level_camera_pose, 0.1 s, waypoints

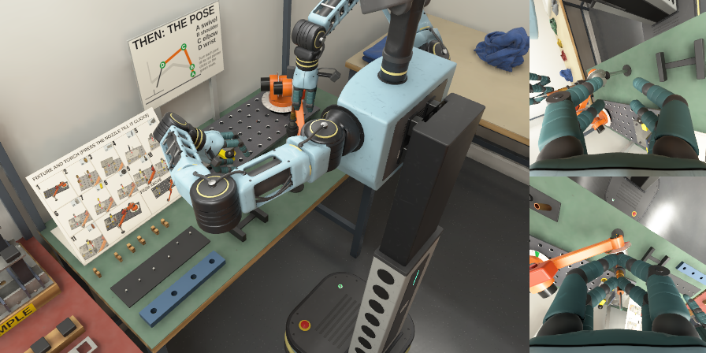R 108 792 1082, 0 100 0, -23 0 -97, 0, tips 19 -6 130, 19 5 130, -19 5 129, -19 -6 129. L -81 857 938, 69 67 28, -60 74 -31, 38, tips 18 27 131, 19 -27 131, -19 -27 131, -19 27 131. Base. Camera 1987, 0 70 71, 100 1 0
R527698520500600500477500403000t500500500i500500500m500500500r500500500 L480714484569567528440574469038t500500500i500500500m500500500r500500500 B500500500

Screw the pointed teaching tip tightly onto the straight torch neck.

R527698521500600500492500400016t500490502i500512502m500512502r500489502 L480714484569567528440574470038r500499500
